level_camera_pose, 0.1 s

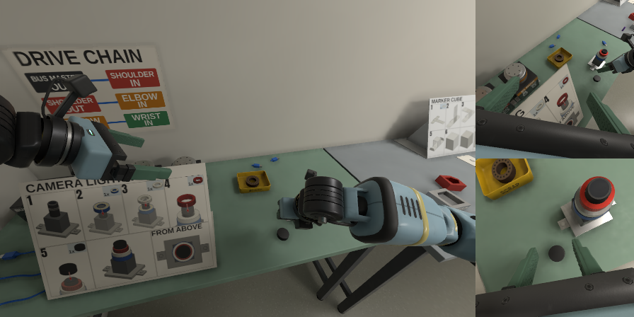R 159 456 316, -4 90 44, 100 6 -3, 56. L -181 212 288, 49 63 61, 69 14 -71, 110. Base. Camera 548, 0 60 80, 100 0 0
R540614329496590544600506497056 L455553322549563561569514429110 B500500500

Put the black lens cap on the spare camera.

R538619328492587549599503511056
